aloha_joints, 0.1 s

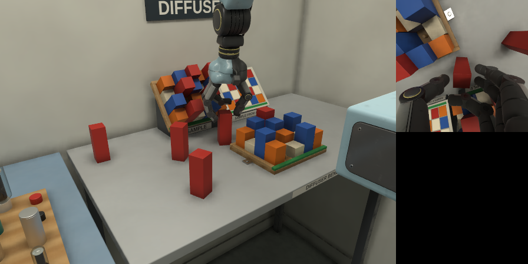R joints -6 42 -11 111 15 20 -78, 711 -42 975, 13 -5 -99, 45 89 2, 56, tips 0 -41 176, 30 37 178, 0 39 178, -30 -17 149. Torso joints 655. Base. Camera 22 512 1286, 77 -50 -40, -55 -83 -2
[-0.105, 0.738, -0.192, 1.935, 0.253, 0.352, -1.362, 0.37, 0.000, -0.041, 0.176, 0.030, 0.037, 0.178, 0.000, 0.039, 0.178, -0.030, -0.017, 0.149, 0.655, 0.000, 0.000, 0.000]

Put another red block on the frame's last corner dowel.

[-0.102, 0.742, -0.189, 1.938, 0.254, 0.345, -1.364, 0.37, 0.000, -0.041, 0.176, 0.030, 0.036, 0.178, 0.000, 0.039, 0.178, -0.030, -0.018, 0.149, 0.655, 0.000, 0.000, 0.000]
